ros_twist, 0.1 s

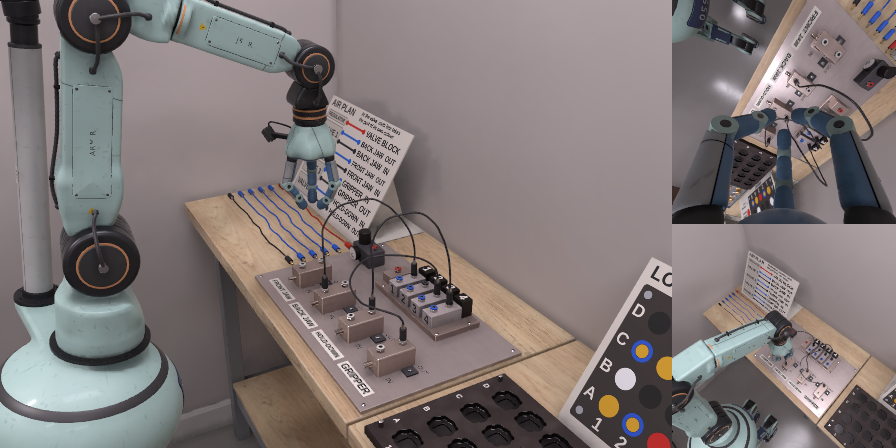R 344 -77 257, -1 0 -100, 100 -9 -1, 21, tips 0 -19 146, 16 9 146, -16 9 147. Camera -279 -1015 755, 53 73 -44, 81 -59 -2

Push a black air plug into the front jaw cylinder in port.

twist: {linear: {x: 0.006, y: 0.138, z: -0.024}, angular: {x: 0.07, y: 0.14, z: -0.75}}
gripper: {position: 0.021}
thumb: {thumb_x: 0.000, thumb_y: 0.000, thumb_z: 0.000}
index: {index_x: 0.000, index_y: 0.000, index_z: 0.000}
middle: {middle_x: 0.000, middle_y: 0.000, middle_z: 0.000}
